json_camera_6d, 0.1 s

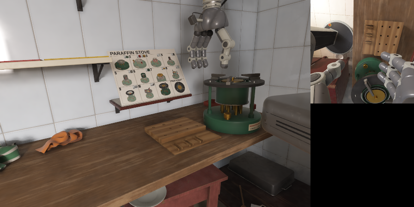R 203 -152 628, 7 96 25, -50 -19 85, 90, tips 0 -58 176, 30 55 178, 0 55 178, -30 55 178. Base. Camera 355, -6 -97 -25
{"arm": {"position": [0.203, -0.152, 0.628], "rotation": [-0.866, 0.181, -0.466, -0.496, -0.190, 0.847], "gripper": 0.090, "thumb": [0.000, -0.058, 0.176], "index": [0.030, 0.055, 0.178], "middle": [0.000, 0.055, 0.178], "ring": [-0.030, 0.055, 0.178]}, "base": [0.000, 0.000, 0.000]}

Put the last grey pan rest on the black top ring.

{"arm": {"position": [0.176, -0.147, 0.616], "rotation": [-0.844, 0.181, -0.504, -0.533, -0.187, 0.825], "gripper": 0.090, "thumb": [0.000, -0.058, 0.176], "index": [0.030, 0.056, 0.178], "middle": [0.000, 0.055, 0.178], "ring": [-0.030, 0.056, 0.178]}, "base": [0.000, 0.000, 0.000]}
